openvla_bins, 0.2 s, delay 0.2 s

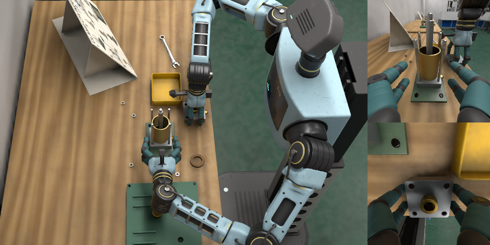R 37 -38 1721, -5 54 84, -7 -84 54, 77, tips 19 -46 131, 19 47 131, -19 47 131, -19 -47 131. L -74 70 1544, -7 -68 73, 100 -3 7, 76, tips 18 46 131, 19 -46 131, -19 -46 131, -19 46 131. Base. Camera 1447, 5 -54 -84

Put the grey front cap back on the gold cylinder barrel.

128 128 128 128 128 128 127 128 141 126 128 107 124 128 108 124 128 148 124 114 137 131 79 126 112 173 128 128 128 128 128 128 128 128 128 128 128 128 128 128 128
